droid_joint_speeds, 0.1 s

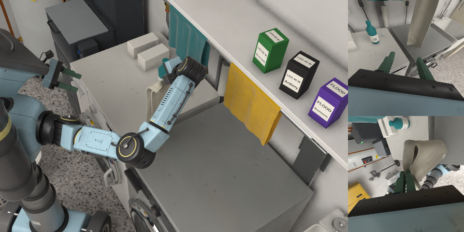R joints 50 121 -24 83 147 -98 36, 242 -543 437, 47 47 -74, -52 -53 -67, 4. L joints 73 6 -60 129 -125 70 31, 270 -170 297, 17 -88 -45, -99 -15 -7, 58. Torso joints 265. Camera -727 -746 1422, 63 11 -77, 21 -98 3

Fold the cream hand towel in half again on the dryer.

[0.00, 0.00, 0.00, 0.00, 0.00, 0.00, 0.00, 1.00, 0.00, 0.00, 0.00, 0.00, 0.00, 0.00, 0.00, 0.47, 0.000]
